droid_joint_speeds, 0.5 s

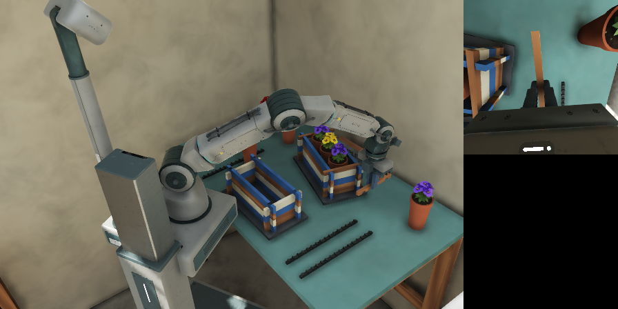R joints 66 55 22 71 -21 58 -12, 434 -518 920, 0 0 -100, -49 -87 0, 11. Torso joints 561. Base. Camera -757 -704 1913, 69 43 -59, 47 -88 -9

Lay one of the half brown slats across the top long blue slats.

[0.15, -0.60, 0.03, 0.99, 0.09, -0.38, 0.10, 0.95, 0.000, 0.000, 0.000, 0.000]
